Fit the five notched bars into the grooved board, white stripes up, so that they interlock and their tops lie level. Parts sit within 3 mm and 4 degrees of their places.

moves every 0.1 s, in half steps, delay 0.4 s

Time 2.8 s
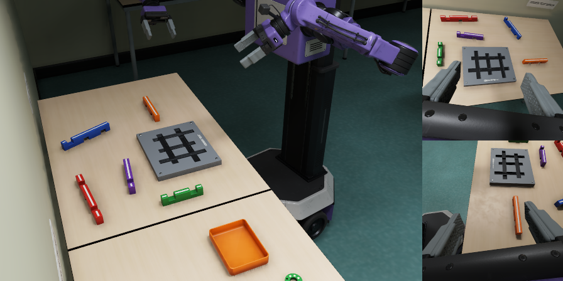C534 R449669682531558425414483451094e482638791 L519644577419559494488493599094e639648575

hold
B501500502
B504500509
B508500519
B511500529
L500502496 B515501537
R500500496 B519501545
B522501553
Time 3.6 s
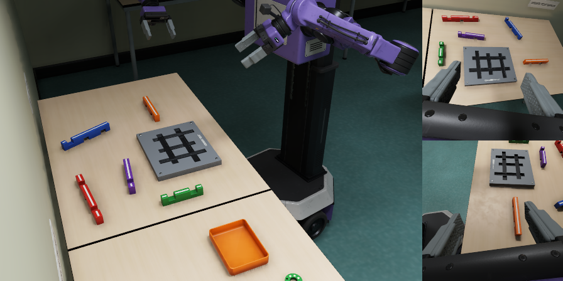C534 R449669678533558426416482449094e479638788 L521644575419559492486493599094e641648575

B525501560
L501500498 B528502567
B530502572
R502500496 B532502576
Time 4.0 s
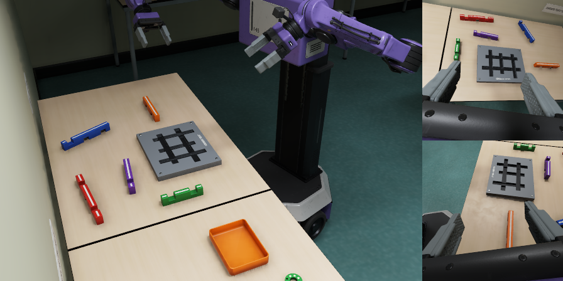C534 R446669657542558430423482439094e462638769 L531644563421559482473493596094e650648579

L503500499 B534502579
B535503584
B535503586
B535503585
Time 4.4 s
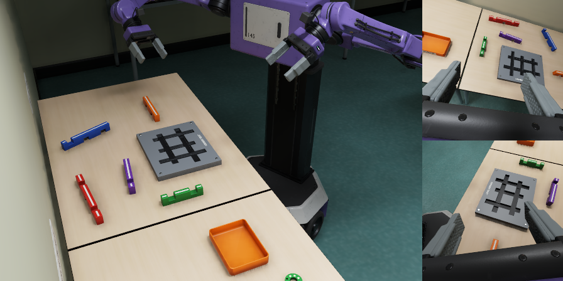C534 R447669627553558439435483426094e445638745 L547644550426559469457493590094e660648586

B535503583
B535503583
B534503580
B532503575
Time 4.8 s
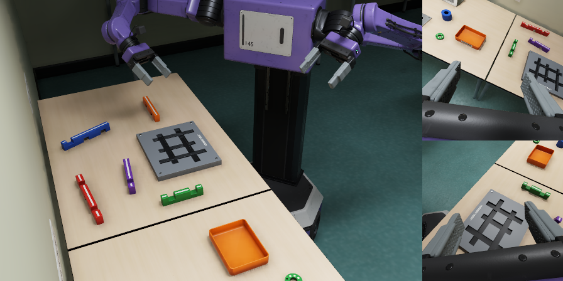C534 R457669587567558454455483413094e427638702 L573644537435559451436493577094e673648599

B530502571
B527502565
B525502559
L499500502 B522502553
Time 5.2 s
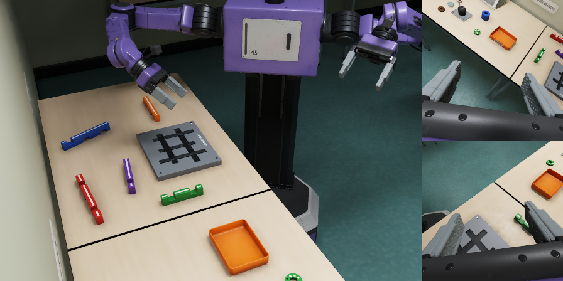C534 R479669547577558473479483404094e419638644 L604644529451559436418493557094e685648618

R499500502 B519501544
B515501536
R496498503 L497498501 B512501528
R496498503 B508501520
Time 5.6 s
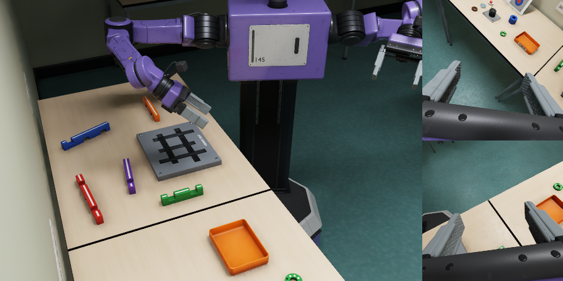C534 R499669525580558487497483402094e423638609 L625644530463559428409493542094e689648631

B504501510
R496500503 L497500501 B501501501
B500501493
B501501484
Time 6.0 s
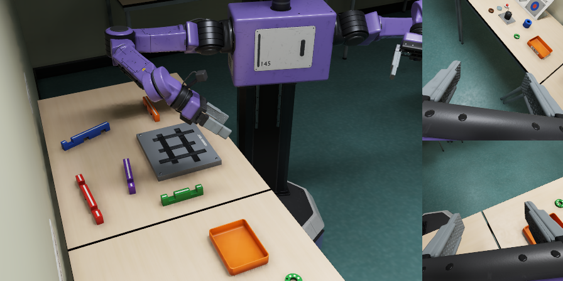C534 R509669516581558494505483402094e426638595 L634644531469559426406493534094e690648636

B503501475
L499500497 B504501467
R498500499 L497500496 B504501459
B505501452
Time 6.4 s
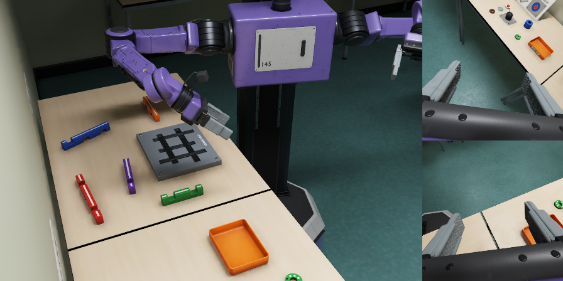C534 R508669516581558493504483402094e426638594 L633644530468559426406493535094e690648636

B506500446
L498500499 B507500440
B508500433
R498500499 B509500428
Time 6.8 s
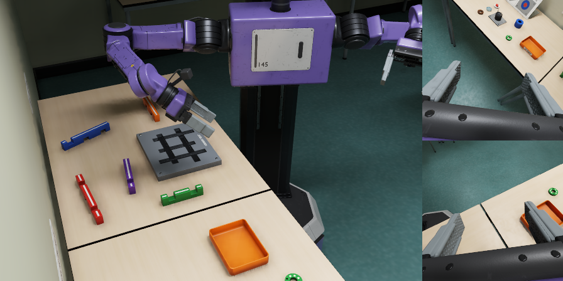C534 R494669520579558484493483402094e422638608 L620644519460559430411493545094e689647617

R497500501 B509500423
B509500419
B510500415
B511500412
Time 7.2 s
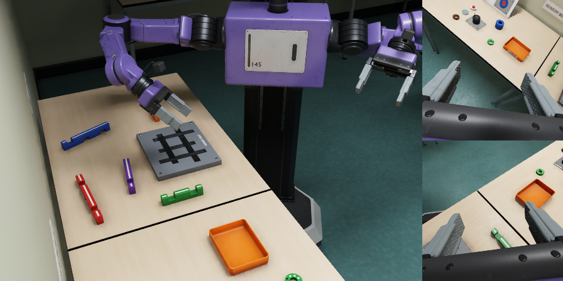C534 R473669530575558469475483405094e418638630 L597644506448559438421493561094e682647590

L498500499 B511500410
B511500408
B511500408
B510500409
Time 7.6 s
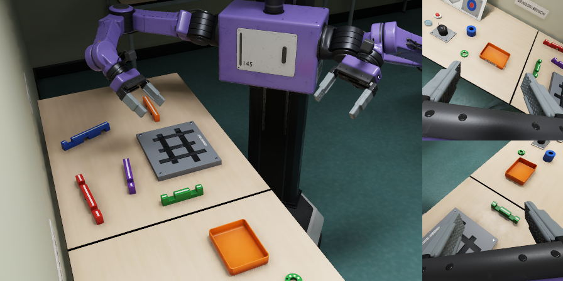C534 R449669548566558453454482413094e419638658 L564644496435559452437493577094e667647558

B510500410
B510500413
B511500415
B510500419
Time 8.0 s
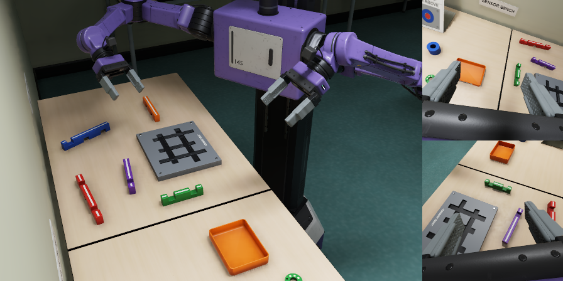C534 R431669570554558439436483426094e425638680 L532644494426559468456493589094e650647535

B509500422
L502498501 B509500428
B508500434
B507500440
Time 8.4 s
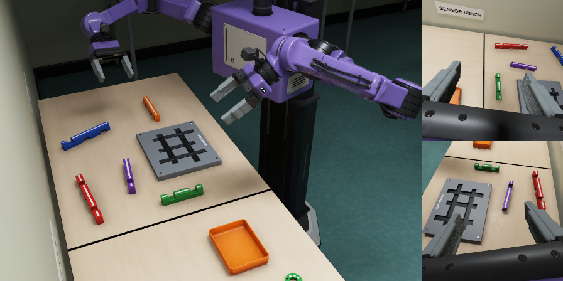C534 R417669601536558427418483445094e443638712 L494644501420559489481493598094e614647507

R501500498 B507501447
L503500499 B506501455
B505501461
R501500498 B504501469
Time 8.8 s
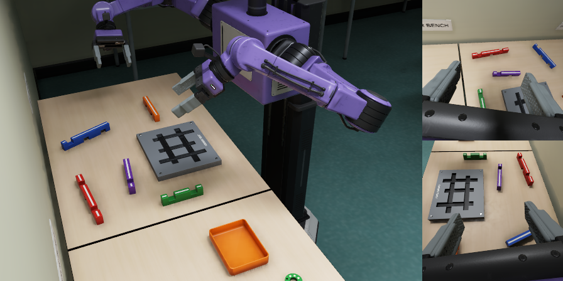C534 R413669625522558422409483462094e459638729 L469644512419559504500493600094e588647495

B503501479
L503500499 B502501487
R500500496 L504500497
hold
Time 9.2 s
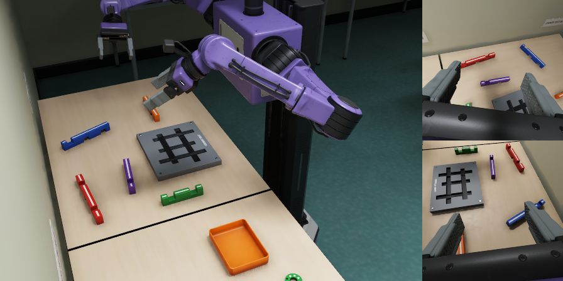C534 R412669638513558420406483471094e467638736 L456644519420559512510493599094e575647491

hold
R500500500
hold
hold
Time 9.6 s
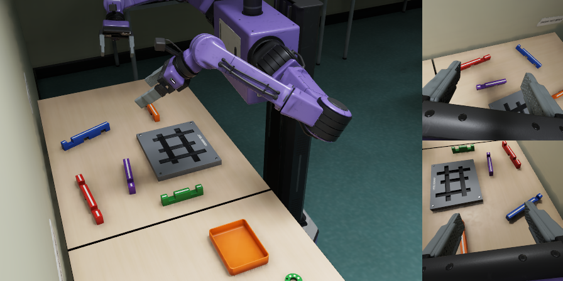C534 R412669642511558419405483475094e472638739 L452644522421559515514493599094e568647489

L489494490 B500500500
L476488476
L452480450500498496500
L426476425501496494462
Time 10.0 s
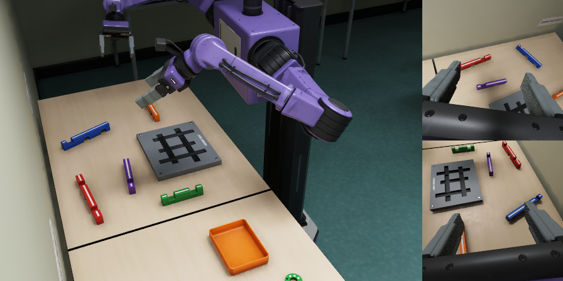C534 R412669641511558420405483475094e471638738 L453644522421559515513493599094e568648489

L410482404501492489500
L404500394501488485500
L419538397499484479500
L443578411500480475500
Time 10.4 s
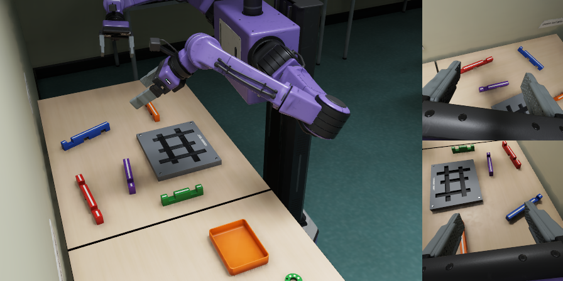C534 R412669641511558420405482475094e471638738 L447642516421560515513493599079e564642488

L480616442500478470500
L515638476500478470500
L545644505499478472500
L566640525500480473500
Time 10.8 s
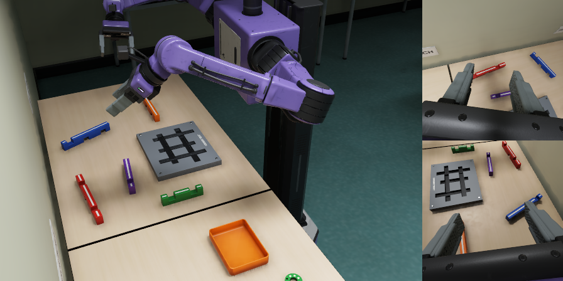C534 R412669641511558420405483475094e471638738 L435644502426567511507491599056e556633487

L578634541500482475500
L586628547500482475500
L592624553500482475500
L596618554500482473500
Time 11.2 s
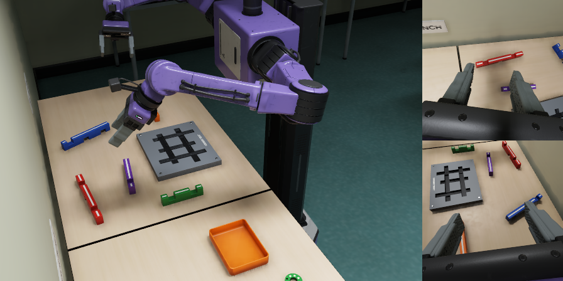C534 R412669641511558420405483475094e471638738 L438667498438578502492491599056e555635487

L598618554501482471500
L599616552501480471500
L596616546502480470500
L588616539501478467500
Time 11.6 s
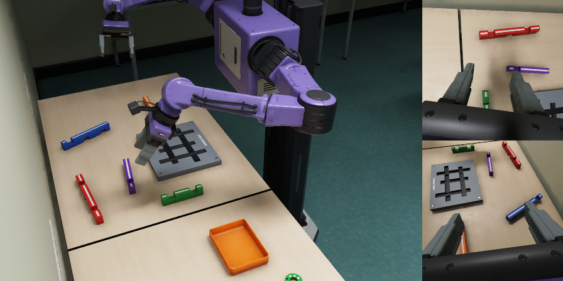C534 R412669641511558420405483475094e471638738 L449684505447585497483493598056e559641487

L569604527501480469500
L550588517500482473500
L529562509500488482500
L516538504501492489500
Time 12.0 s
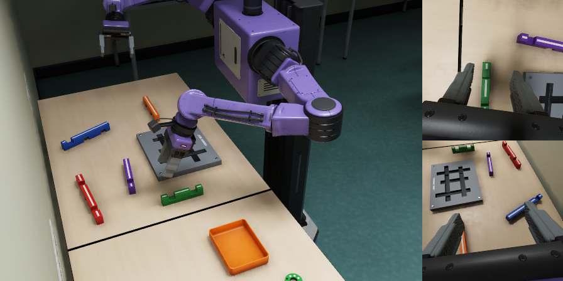C534 R412669641511558420405483475094e471638738 L466705513463593493470496595056e565647488

L508518502501496494500
L504508500
hold
hold
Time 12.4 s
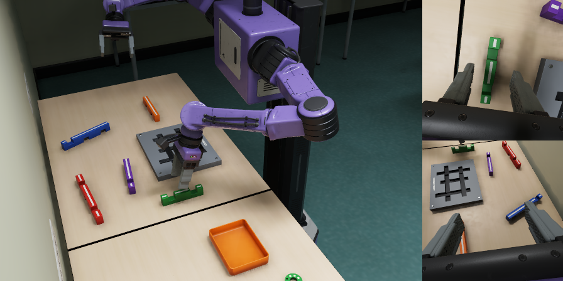C534 R412669641511558420405483475094e471638738 L472716515475596490463500593056e562645488

hold
L498514499
L498530499
L498544499
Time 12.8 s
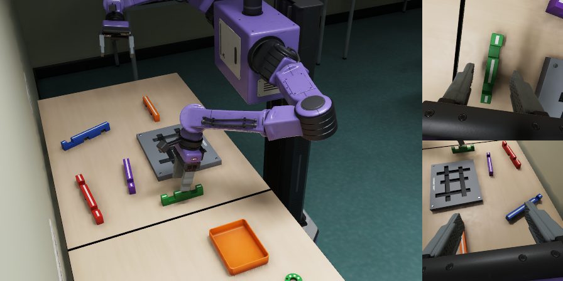C534 R412669641511558420405483475094e471638738 L473717515477597490462500592056e560645487

L498550499
L500544500
L500534500
L500520500
hold
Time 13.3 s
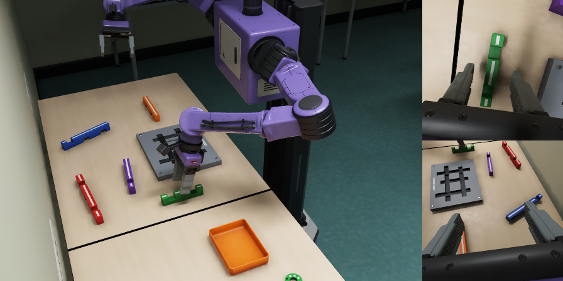C534 R412669641511558420405483475094e471638738 L473721515477597490462500592056e559644487

hold
L502502501500500500460
L502500501500500500460
L500500500500500500460
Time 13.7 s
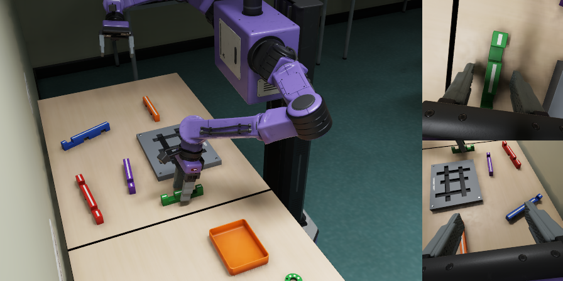C534 R412669641511558420405483475094e471638738 L473727515477597490462500592056e556643487

L500500500500500500480
hold
hold
L500478500
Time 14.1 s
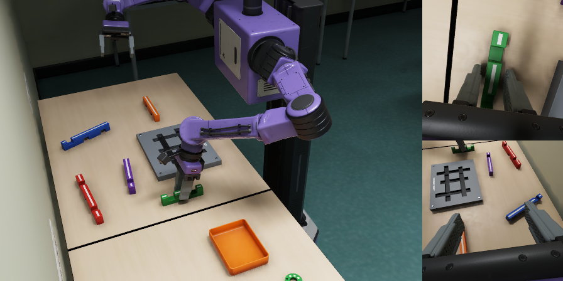C534 R412669641511558420405483475094e471638738 L473727515477597490462500592019e556643487

L500454500
L497424505
L492412516
L479428550
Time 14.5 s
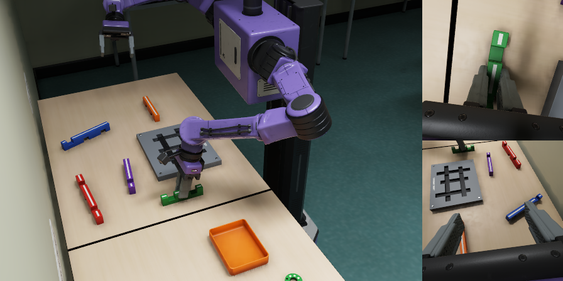C534 R412669641511558420405483475094e471638738 L473727515477597490462500592019e556643487

L464452583e407444497
L456478615e363430503
L454490636e344434513
L461498649
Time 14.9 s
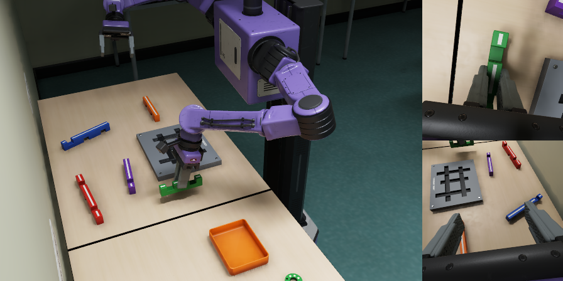C534 R412669641511558420405483475094e471638738 L472717517476597491462500592019e559644487

L471500654
L484502656
L496500656
L506502648
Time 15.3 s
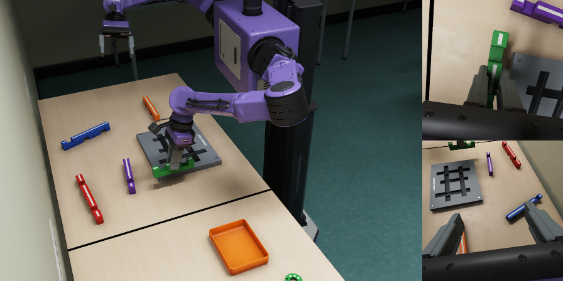C534 R412669641511558420405483475094e471638738 L464712536477597489461501592019e535632488

L513504635
L516510612
L515516587
L512522558
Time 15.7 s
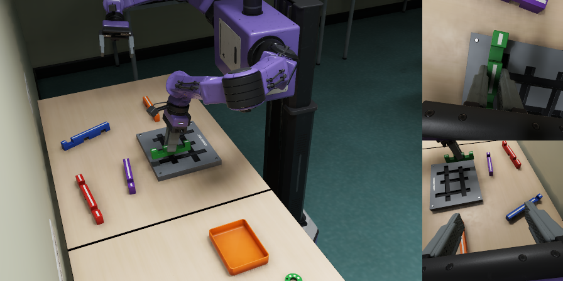C534 R412669641511559420405483475094e471638738 L463712560477597489462501592019e512627497

L509524534
L505520516
hold
hold
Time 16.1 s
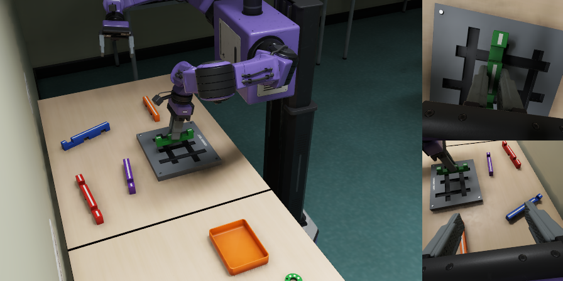C534 R412669641511558420405483475094e471638738 L464714574477597490462500592019e501627505

L500502500
hold
hold
L500510500
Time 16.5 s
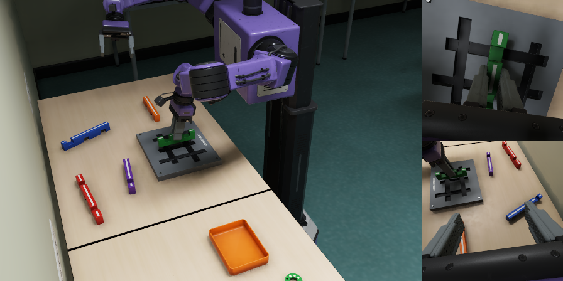C534 R412669641511558420405483475094e471638738 L465717577477597491462500592019e496630508

L499518502500502500500
L499524502
L500526500
L500524500
L500524500
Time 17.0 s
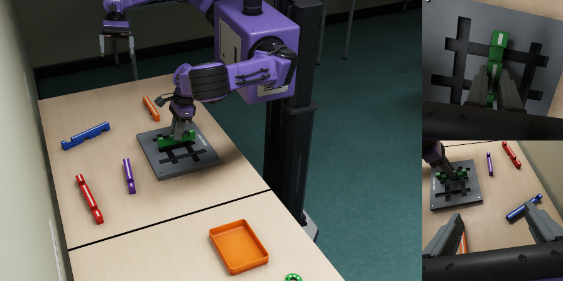C534 R412669641511558420405483475094e471638738 L465718577477597491462500592019e496630508

L500522500
L500520500
L500518500
L498516499
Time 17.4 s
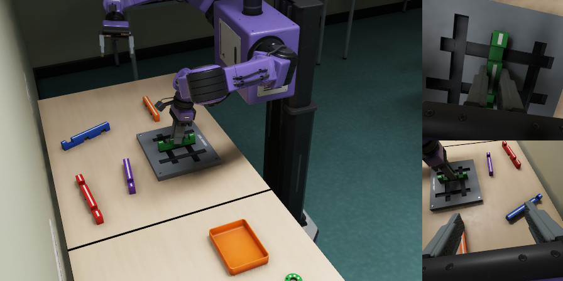C534 R412669641511558420405483475094e471638738 L465722577477597491463500593019e495632509

hold
hold
hold
hold
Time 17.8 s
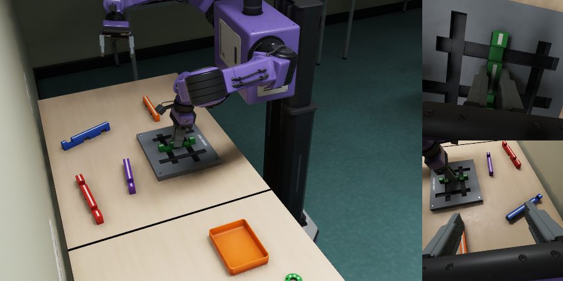C534 R412669641511558420405483475094e471638738 L465725577477597491462500593019e494634509

L500502500500500500523
hold
hold
hold
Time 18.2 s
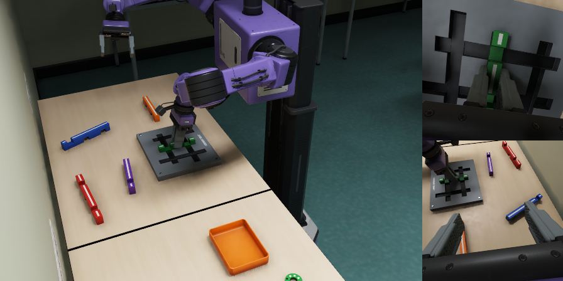C534 R412669641511558420405483475094e471638738 L465725577477597491463500593019e494634509

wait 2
L500478500
L501454498
L495430493499504502500
L486420484499510502514
L468436463498522504500
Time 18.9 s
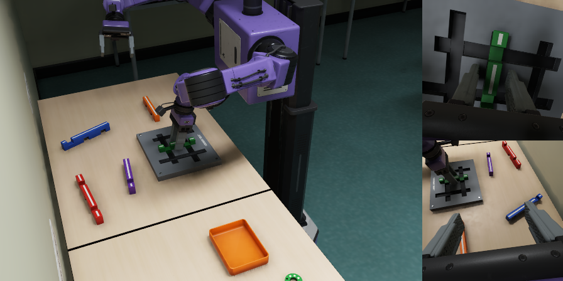C534 R412669641511558420405483475094e471638738 L465726577477597491463500593042e494634509

L451460443497532505500
L437482426499542506500
L429494420499548506500
L428496417500550509500
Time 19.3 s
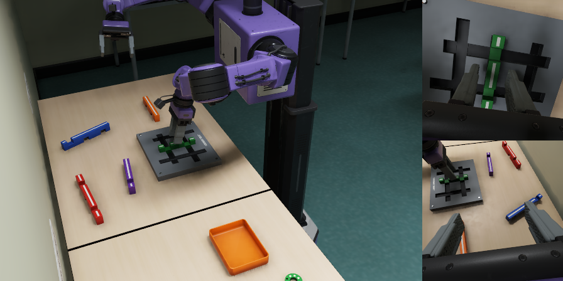C534 R412669641511558420405483475094e471638738 L464716576476597491465500594056e499628506

L426498416500550509500
L426498416500550509500
L426498416500550509500
L428500417500550509500
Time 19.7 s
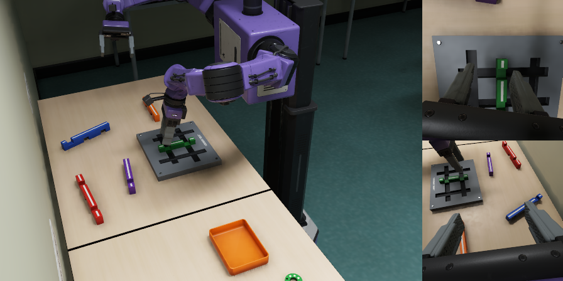C534 R412669641511558420405483475094e471638738 L455712565472596496487500599056e509627499

L429500416502550510500
L429498416503550508500
L428498417503550508500
L428498417503550508500
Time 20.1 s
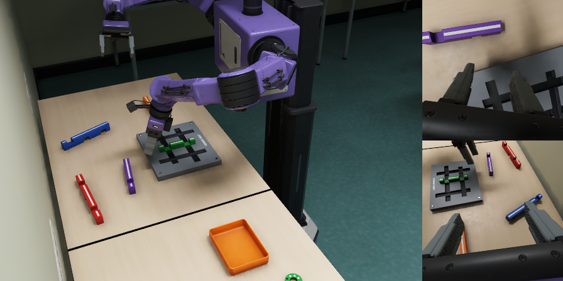C534 R412669641511558420405483475094e471638738 L443712552468595505514500599056e516629494

L430498418504552509500
L430498418504552509500
L430498418504552509500
L430500418504550509500
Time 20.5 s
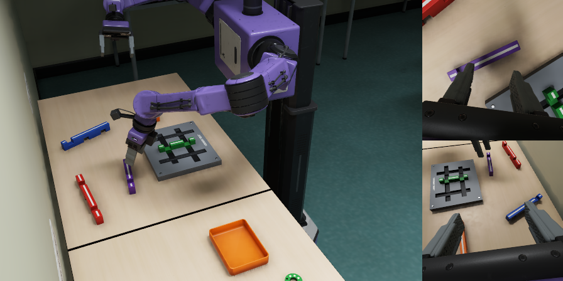C534 R412669641511558420405483475094e471638738 L434712541467593514536499593056e519631493

L432502419505550507500
L433508420505550507500
L438514425506548505500
L446520436506542505500
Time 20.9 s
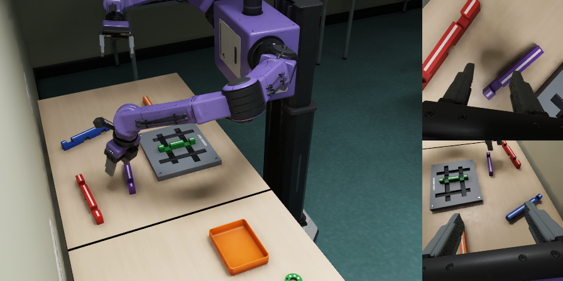C534 R412669641511558420405483475094e471638738 L421712527469591526563499578056e515636494

L457524448504532505500
L471520465502522505500
L483514480
L492506489501506503500
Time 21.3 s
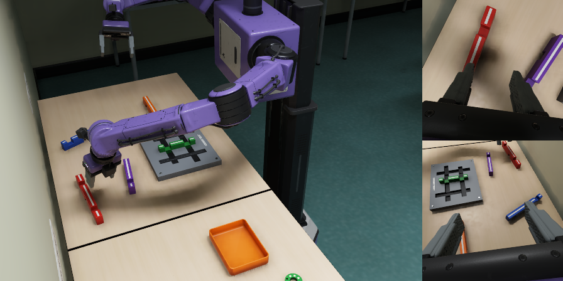C534 R412669641511558420405483475094e471638738 L412713516474590535579499561056e507640497

hold
hold
hold
L500500500
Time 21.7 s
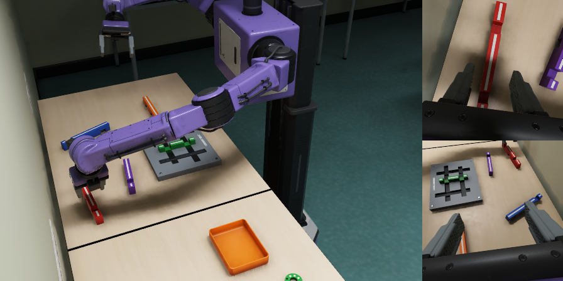C534 R412669641511558420405483475094e471638738 L407716509478589541588500548056e498646505

hold
L500502500
L500514500
L500530500
L500544500498500499500
L501550498
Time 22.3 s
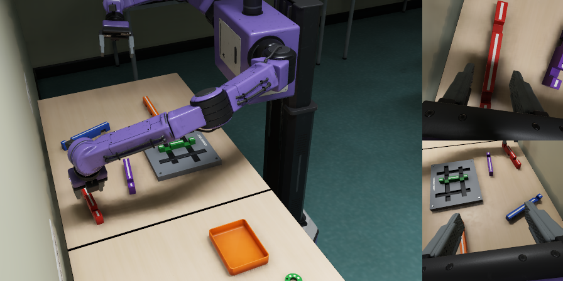C534 R412669641511558420405483475094e471638738 L406717508478588541588500548056e497647505

L501546498
L501534498
L500522500
hold
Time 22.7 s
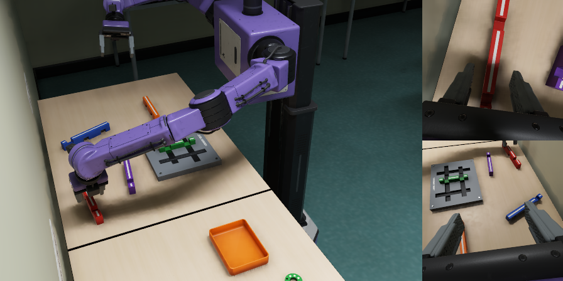C534 R412669641511558420405483475094e471638738 L406722508478589541588500548056e496650506

hold
L500502500499500502460
L500500500499500502460
L500500500500500500460
